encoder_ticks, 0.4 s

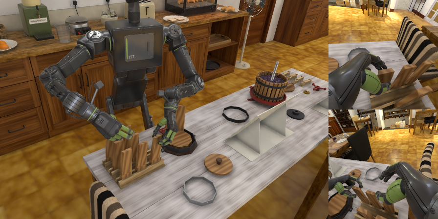R joints 66 51 -57 71 112 -60 8, 589 -229 1051, -20 68 -71, 97 26 -3, 34, tips 15 23 124, 23 71 126, 6 71 125, -10 40 66, -21 39 60. L joints 41 13 -53 94 20 -61 89, 546 -76 926, 8 -69 -71, -97 -23 11, 34, tips 15 -22 125, 24 -72 125, 6 -72 125, -10 -40 66, -21 -39 60. Torso joints 466. Base. Camera 1362 -444 1679, -75 36 -55, 41 91 4
2802,2624,1400,2859,3320,1363,2138,34,15,23,124,23,71,126,6,71,125,-10,40,66,-21,39,60,2511,2195,1447,3112,2280,1352,3062,34,15,-22,125,24,-72,125,6,-72,125,-10,-40,66,-21,-39,60,466,0,0,2048

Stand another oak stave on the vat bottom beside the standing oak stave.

2803,2624,1400,2859,3320,1363,2138,34,15,23,124,24,70,126,6,71,125,-10,40,67,-21,39,59,2511,2194,1447,3112,2280,1353,3062,32,15,-26,125,23,-70,126,5,-70,126,-10,-40,67,-21,-39,60,466,0,0,2048
